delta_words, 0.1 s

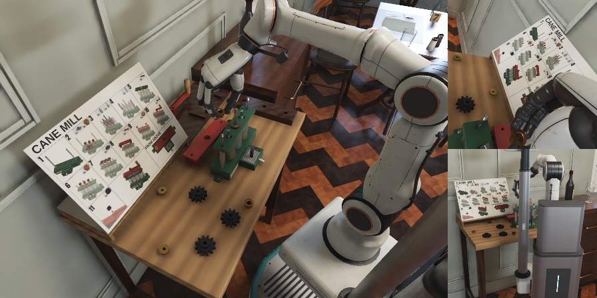R -6 571 701, -3 100 0, -94 -3 -34, 18, tips 22 47 176, 34 87 177, 9 86 177, -14 61 79, -31 59 73. Camera 792, 0 73 69, 100 0 0

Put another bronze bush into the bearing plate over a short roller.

R right 21 down 13 near 20 tipnear 1 cw 1 close 15t502517495i498492498m500492497r499500500l501500500
